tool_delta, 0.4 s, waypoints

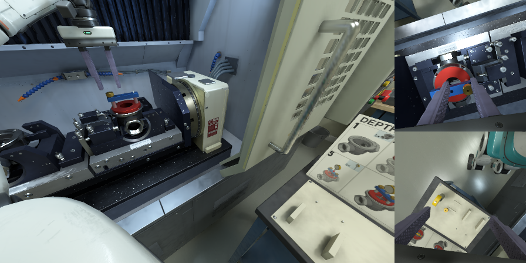R 368 121 -30, 0 100 0, -85 0 52, 128. L -318 150 484, -1 100 0, -92 0 -40, 46. Base. Camera 1388, 0 60 80, 100 0 0

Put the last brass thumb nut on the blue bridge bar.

R500500500 L592450486500500465500
